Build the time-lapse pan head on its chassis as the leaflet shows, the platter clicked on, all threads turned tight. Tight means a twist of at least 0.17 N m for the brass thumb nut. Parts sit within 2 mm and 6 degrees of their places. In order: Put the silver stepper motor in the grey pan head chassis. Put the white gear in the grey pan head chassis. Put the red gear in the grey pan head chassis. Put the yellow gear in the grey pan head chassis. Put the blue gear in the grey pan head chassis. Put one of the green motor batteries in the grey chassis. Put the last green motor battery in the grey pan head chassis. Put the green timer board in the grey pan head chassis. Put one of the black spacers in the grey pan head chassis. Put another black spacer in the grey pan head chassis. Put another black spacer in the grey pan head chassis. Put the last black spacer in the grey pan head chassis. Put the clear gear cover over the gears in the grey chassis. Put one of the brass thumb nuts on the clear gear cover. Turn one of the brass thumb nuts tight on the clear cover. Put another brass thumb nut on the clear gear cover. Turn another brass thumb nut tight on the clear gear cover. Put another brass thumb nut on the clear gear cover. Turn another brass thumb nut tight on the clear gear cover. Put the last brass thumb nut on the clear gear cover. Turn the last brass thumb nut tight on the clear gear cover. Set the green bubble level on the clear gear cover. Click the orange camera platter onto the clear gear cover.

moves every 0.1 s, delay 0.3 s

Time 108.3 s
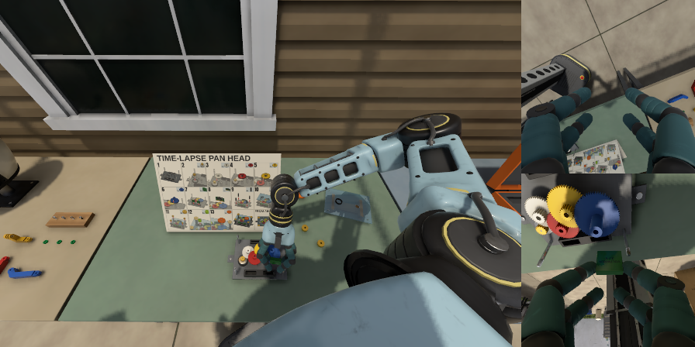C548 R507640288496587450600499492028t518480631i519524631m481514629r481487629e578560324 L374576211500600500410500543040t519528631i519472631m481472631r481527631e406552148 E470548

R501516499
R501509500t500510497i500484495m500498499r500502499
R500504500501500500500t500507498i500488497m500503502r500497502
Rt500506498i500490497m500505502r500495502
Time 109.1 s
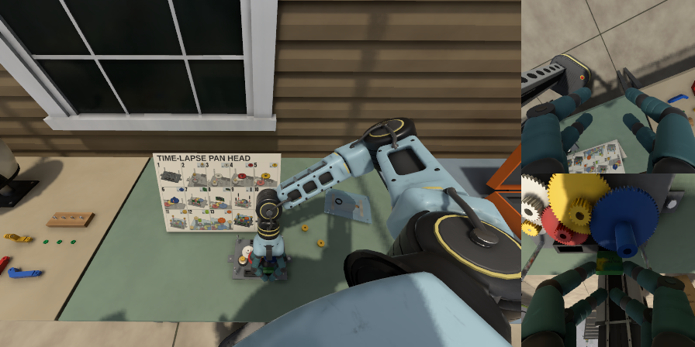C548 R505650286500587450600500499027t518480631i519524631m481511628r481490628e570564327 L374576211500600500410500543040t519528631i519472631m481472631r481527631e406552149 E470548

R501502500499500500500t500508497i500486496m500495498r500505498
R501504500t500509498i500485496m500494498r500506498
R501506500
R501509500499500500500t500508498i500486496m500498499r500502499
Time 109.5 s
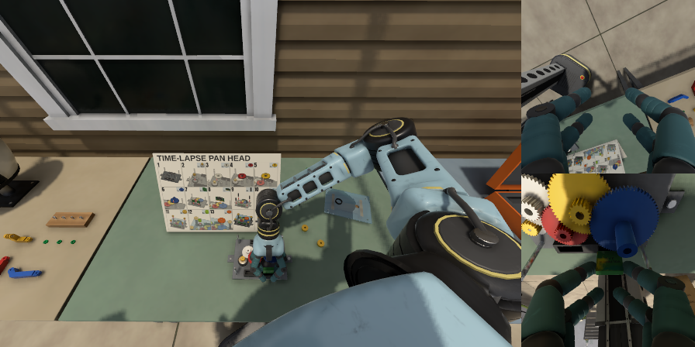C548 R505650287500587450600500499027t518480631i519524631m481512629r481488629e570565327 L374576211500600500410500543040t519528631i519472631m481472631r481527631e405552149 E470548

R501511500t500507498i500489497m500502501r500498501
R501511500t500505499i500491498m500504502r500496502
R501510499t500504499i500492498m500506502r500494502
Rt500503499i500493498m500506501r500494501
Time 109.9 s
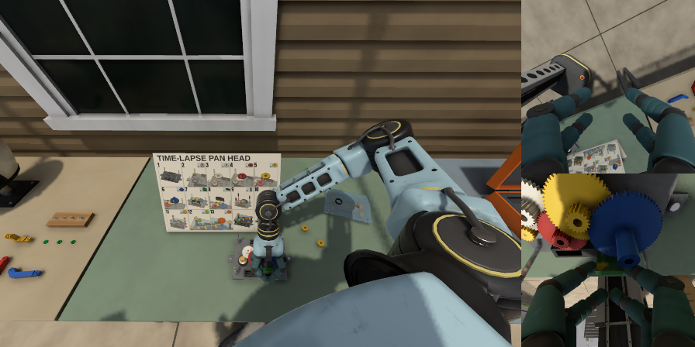C548 R505653287500586449600499499027t518480631i519524631m481509628r481492628e569566327 L374576211500600500410500543040t519528631i519472631m481472631r481527631e405552149 E470548

Ri500494499m500505501r500495501
Rt500503499i500495499
Rt500505499i500491498m500499500r500501500
Rt500508498i500485496m500493498r500507498
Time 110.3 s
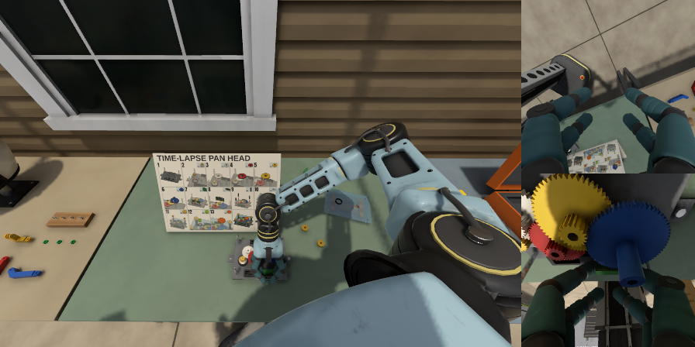C548 R505655287500586449600499499028t518480631i519524631m481515630r481486630e568567327 L374576211500600500410500543040t519528631i519472631m481472631r481527631e405552149 E470548

Rt500511496i500482494m500489496r500510496
Rt500505499i500491498m500496499r500504499
Rt500499500i500501500m500505501r500495501
Rt500497500i500503500m500510502r500491502
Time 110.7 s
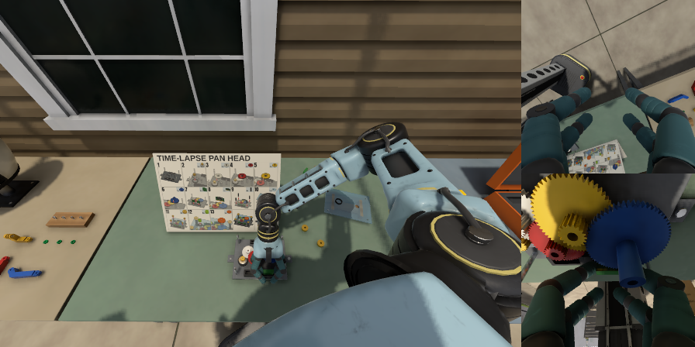C548 R505655287500586449600499499027t518481631i519524632m481509628r481491628e568567327 L374576211500600500410500543040t519528631i519472631m481472631r481527631e405552149 E470548

Rt500495500i500505500m500511502r500490502
Rt500493500i500506500m500512502r500488502
Rt500495500i500504499m500510501r500490501
Ri500499499m500507501r500492501
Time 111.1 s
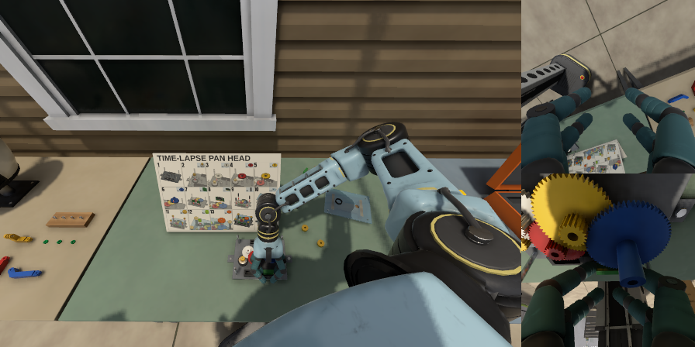C548 R505655287500586449600500499033t518478631i519527632m481516629r481485629e568567327 L374576211500600500410500543040t519528631i519472631m481472631r481527631e405552149 E470548

hold
hold
Rm500501500r500498500
hold
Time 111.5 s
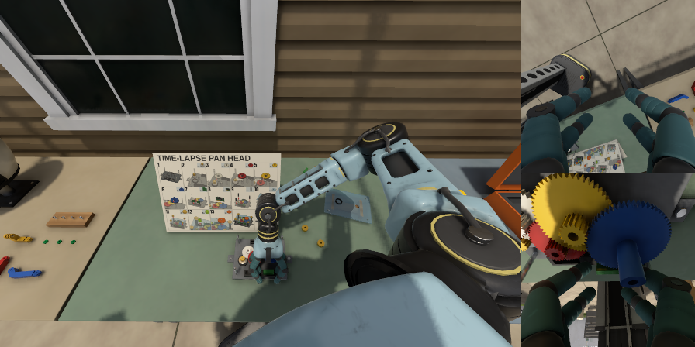C548 R505655287500586449600500499039t518473631i519528631m481526631r481474631e568567327 L374576211500600500410500543040t519528631i519472631m481472631r481527631e405552149 E470548

Rm500501500
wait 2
R501496500
R501489500
R501479500e506487501
R501469499
R501463499
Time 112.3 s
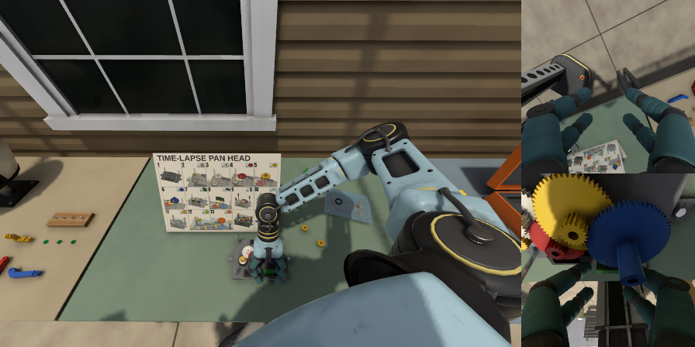C548 R505654287500586449600500499039t518473631i519528631m481527631r481473631e569567327 L374576211500600500410500543040t519528631i519472631m481472631r481527631e405552148 E470548

R501461499
R501466499
R501475499
R501485499
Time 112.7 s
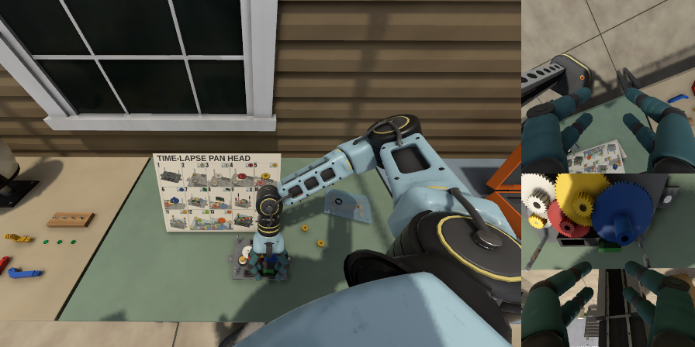C548 R505643287500586449600500499039t518473631i519528631m481527631r481473631e572561327 L374576211500600500410500543040t519528631i519472631m481472631r481527631e405552149 E470548

hold
hold
hold
hold
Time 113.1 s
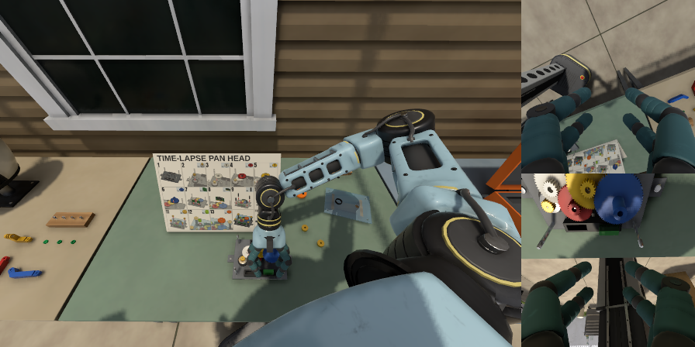C548 R505636287500586449600500499039t518473631i519528631m481527631r481473631e574559326 L374576211500600500410500543040t519528631i519472631m481472631r481527631e405552149 E470548

B504501500
B515502501
B526503502
B531504502
B526504501
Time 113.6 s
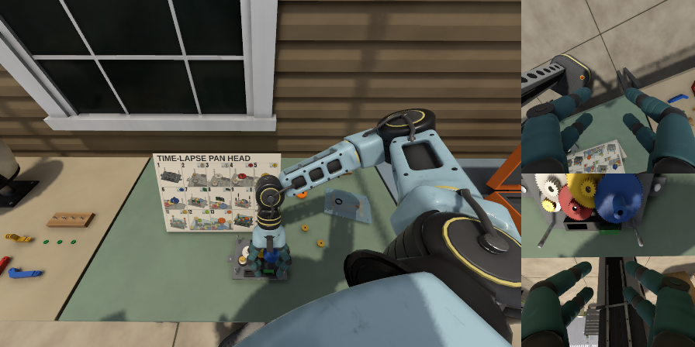C548 R504636287500586449600500499039t518473631i519528631m481527631r481473631e573559328 L374576211500600501410499543040t519528631i519472631m481472631r481527631e404552150 E470548

B514502500
hold
hold
hold
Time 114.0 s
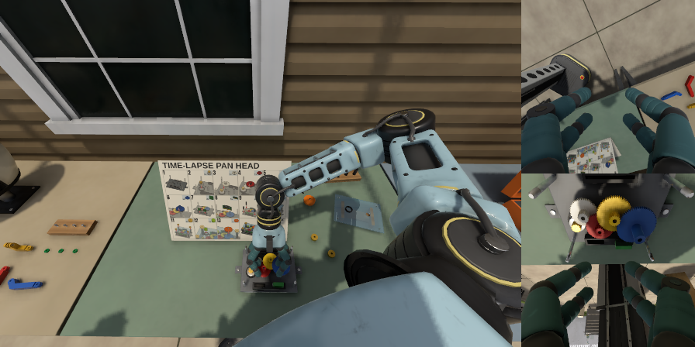C549 R505637286500585448600499499039t518473631i519528631m481527631r481473631e575559324 L374576211500600500410500543040t519528631i519472631m481472631r481527631e407552147 E470548

hold
hold
hold
hold
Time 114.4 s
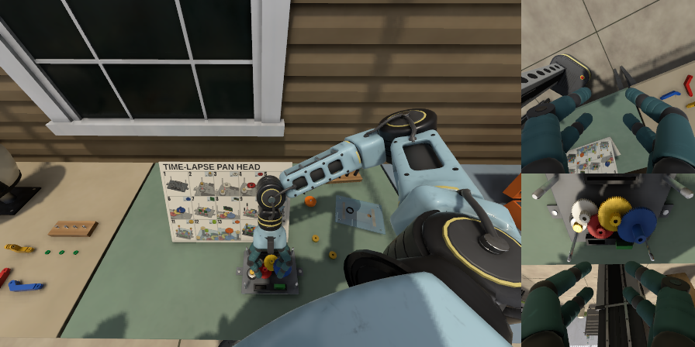C548 R504636287500586449600500499039t518473631i519528631m481527631r481473631e573559328 L374576211499600501410499543040t519528631i519472631m481472631r481527631e404552150 E470548

hold
R505497499500502500500
R508494503500504500500t500498500i500501500m500502500r500498500
R517492509500510500500
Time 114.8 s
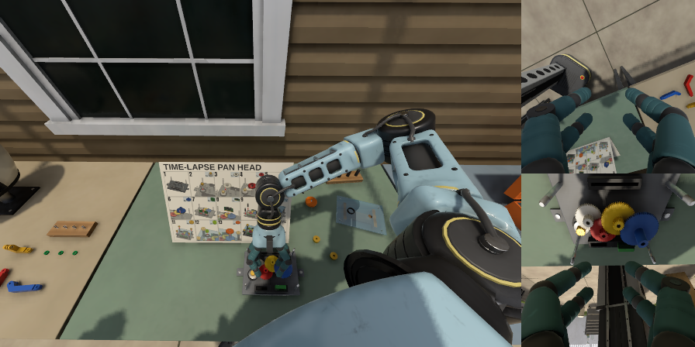C548 R505636286500586449600499499039t518473631i519528631m481527631r481473631e574559326 L374576211500600500410500543040t519528631i519472631m481472631r481527631e406552148 E470548

R528491515500516500500
R544492522500524500500
R556494527500531500500
R562497533500536500500
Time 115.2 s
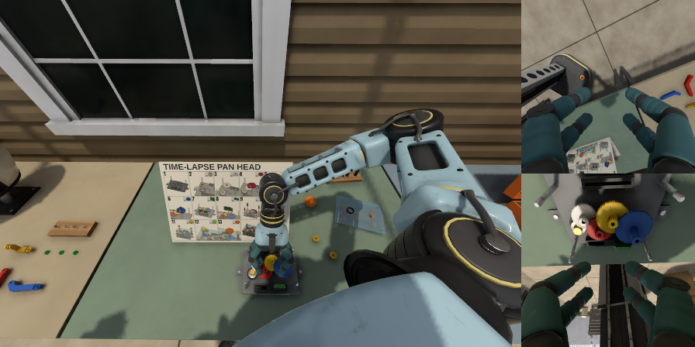C548 R509634289495586449599499489041t518471631i519528631m481528631r481471631e583558322 L374576211500600500410500543040t519528631i519472631m481472631r481527631e406552148 E470548

R561500539500539500500
R555503547500540499500 L500500500
R547505555500541499500e525500449
R537508563501540499500
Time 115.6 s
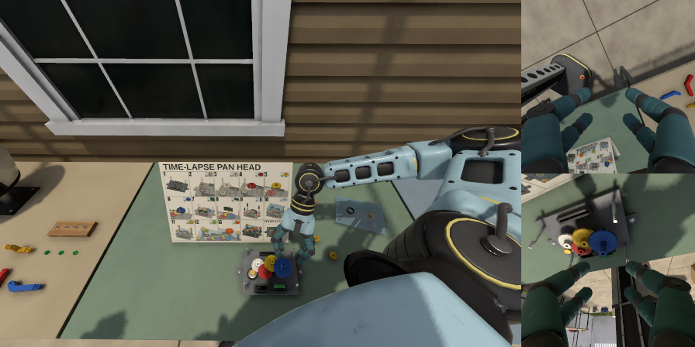C548 R525633298478586453591500458041t518471631i519528631m481529631r481471631e606556299 L374576211500600500410500543040t519528631i519472631m481472631r481527631e405552149 E470548

R529511570501540499500
R524513575501540499500
R521513577501540499500
R520513578501540499500
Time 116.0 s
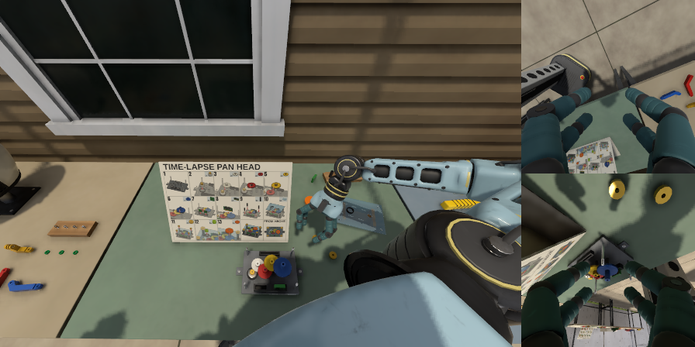C548 R539634317459586468562500421041t518471631i519528631m481529631r481471631e612556287 L374576211500600500410500543040t519528631i519472631m481472631r481527631e405552149 E470548

R520513578501540499500
R520513579501541499500
R520513579501541499500
R520513578501540499500
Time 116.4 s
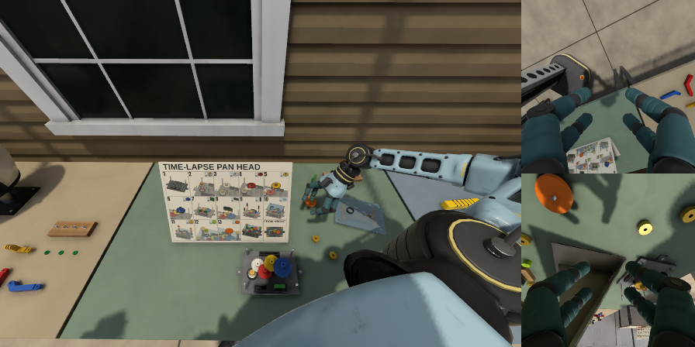C548 R547639346449586491515499401041t518471631i519528631m481529631r481471631e610556293 L374576211500600500410500543040t519528631i519472631m481472631r481527631e405552149 E470548

R520513576502539498500
R518511569502536498500
R515509559502531499500e477502528
R511506545502524499500
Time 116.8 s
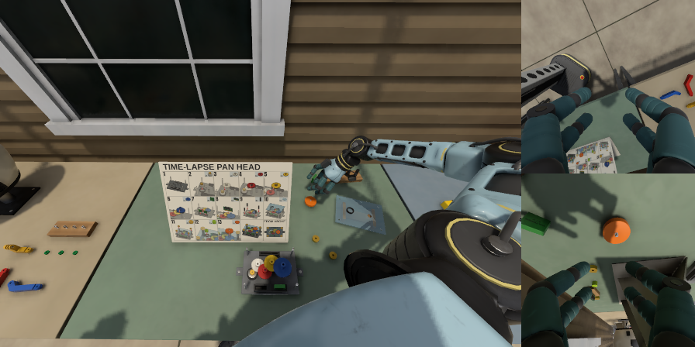C548 R553643369450586511475498403041t518471631i519528631m481529631r481471631e603556303 L374576211500600500410500543040t519528631i519472631m481472631r481527631e405552149 E470548

R508504531502517499500
R505502518
hold
hold
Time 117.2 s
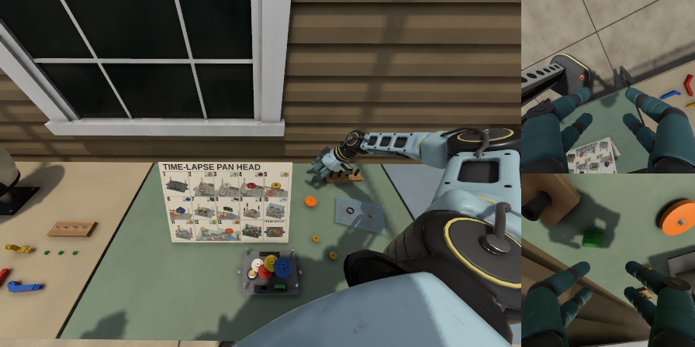C548 R558646388458586527445499417041t518471631i519528631m481529631r481471631e597557311 L374576211500600500410500543040t519528631i519472631m481472631r481527631e405552148 E470548

hold
hold
hold
R500506499500501500500
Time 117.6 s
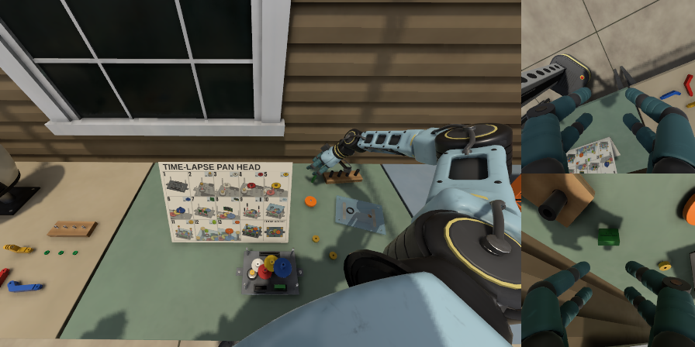C548 R559647391460586530440500420041t518471631i519528631m481529631r481471631e595557312 L374576211500600500410500543040t519528631i519472631m481472631r481527631e405552148 E470548

R500514499500502500500
R500524498500503500500
R500530499
R500527499
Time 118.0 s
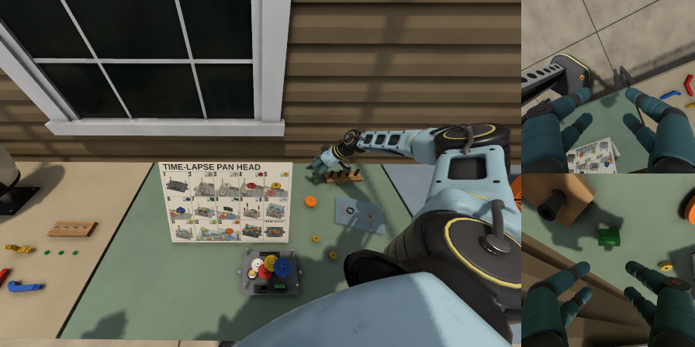C548 R559649392460586531439500421041t518471631i519528631m481529631r481471631e595558313 L374576211500600500410500543040t519528631i519472631m481472631r481527631e405552149 E470548

R500519499
R500510499
R501504498
hold
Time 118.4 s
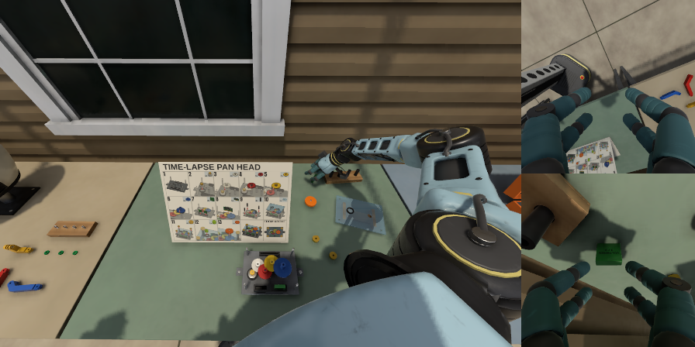C548 R559657391461586531438500422041t518471631i519528631m481529631r481471631e591562315 L374576211500600500410500543040t519528631i519472631m481472631r481527631e405552148 E470548

Rt500505500i500496500m500495500r500505500
Rm500490500r500510500
Rt500505500i500496500m500496500r500506500
Rt500505500i500496500m500496500r500504500
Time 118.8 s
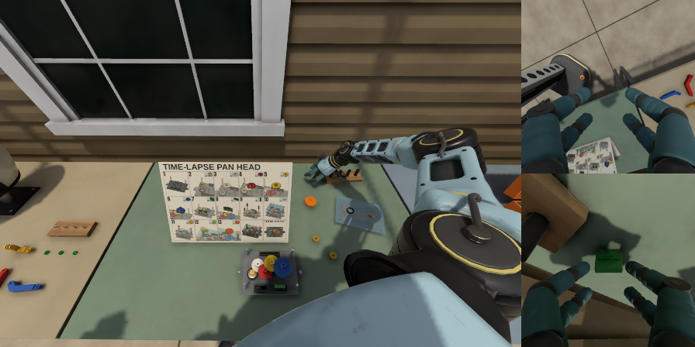C548 R559659391461586531438500422038t518473631i519527631m481527631r481473631e591563316 L374576211500600500410500543040t519528631i519472631m481472631r481527631e405552148 E470548

Rt500505500i500496500m500497500r500503500
Rt500504500i500496500
Rt500503499i500496499m500497499r500503499
Rt500507497i500488496m500490496r500510496
Rt500512495i500480493m500483493r500517493
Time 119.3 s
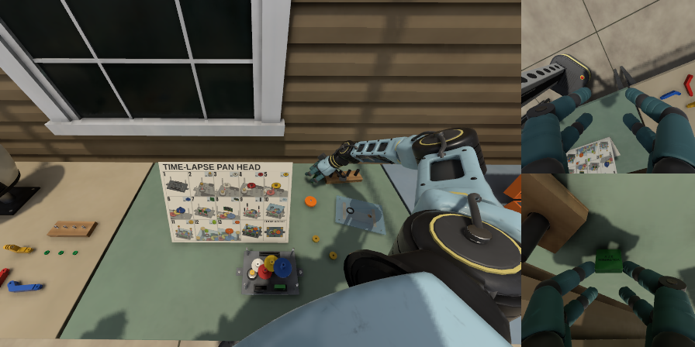C548 R559659391461586531438500422029t518479631i519524631m481520631r481480631e591563315 L374576211500600500410500543040t519528631i519472631m481472631r481527631e405552148 E470548

Rt500513495i500478492m500483493r500517493
Rt500514495i500478492m500488495r500512495
Rt500513496m500494498r500506498
hold
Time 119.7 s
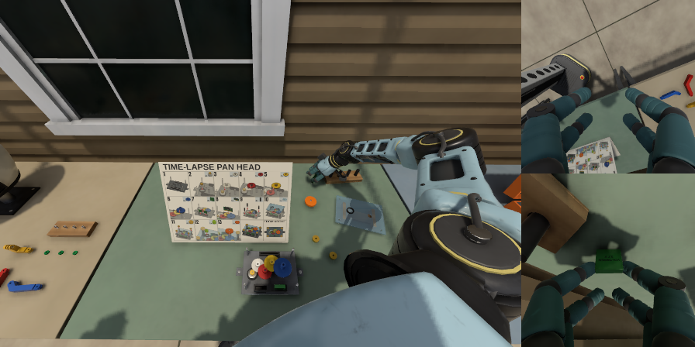C548 R559659391461586531438500422026t518480630i519523631m481507626r481493626e591563315 L374576211500600500410500543040t519528631i519472631m481472631r481527631e405552148 E470548

hold
R500494499
R500488498
R499480494500497500500
R496473487500494500500
R493467475500488500500
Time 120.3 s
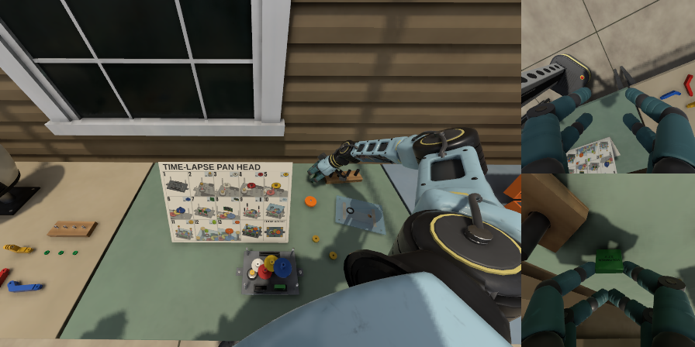C548 R559656391461587531438500422026t518480630i519523631m481506626r481494626e591562315 L374576211500600500410500543040t519528631i519472631m481472631r481527631e405552148 E470548

R490464462500481500500
R486465448499474501500
R483467438499468501500
R481469431499465501500
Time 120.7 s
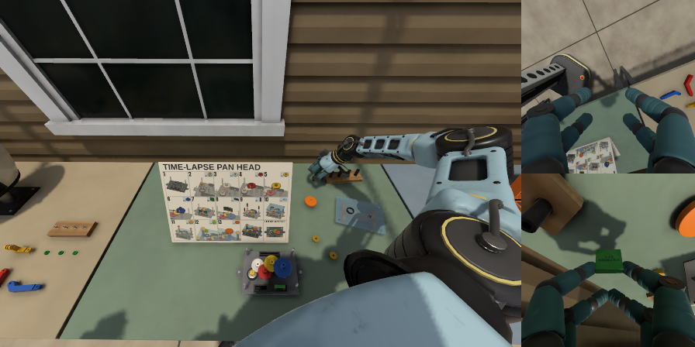C548 R557647384458587527447501415026t518480630i519523631m481506626r481494626e599557308 L374576211500600500410500543040t519528631i519472631m481472631r481527631e405552148 E470548

R481471428499463501500
R481471427499462501500
R480473427499462501500
R477477428499462500500
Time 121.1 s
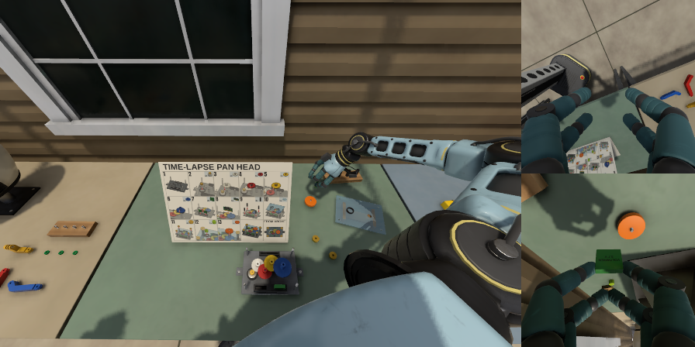C548 R550636360451587507487501401026t518480630i519522631m481506626r481494626e608556296 L374576211500600500410500543040t519528631i519472631m481472631r481527631e405552149 E470548

R473482428499461500500
R468489430499461501500
R463496431498460501500
R457502433498460501500
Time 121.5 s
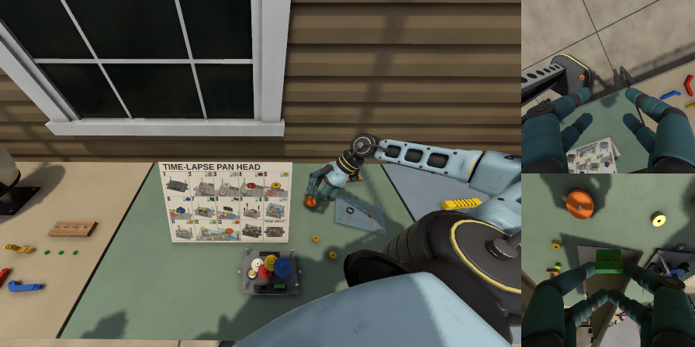C548 R543629339452587489524501403026t518480630i519522631m481506626r481494626e612555287 L374576211500600500410500543040t519528631i519472631m481472631r481527631e405552149 E470548

R454507434499460500500
R452509435499460500500
R451510435499461500500
R451510435499461501500e451506562
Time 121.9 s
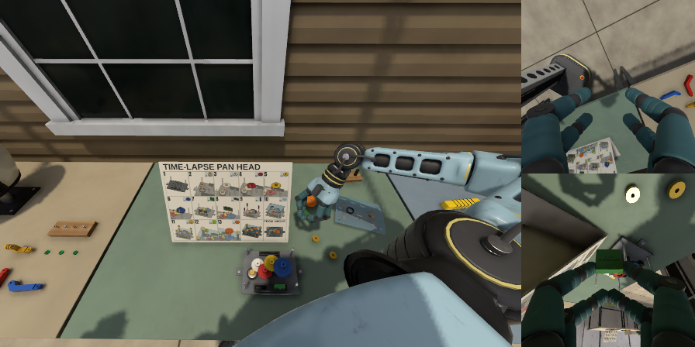C548 R530629316462587469564500423026t518480630i519522631m481506626r481494626e610555293 L374576211500600500410500543040t519528631i519472631m481472631r481527631e405552149 E470548

R451511435499461501500
R455513439499463501500
R459516444499466500500
R466521453499472501500
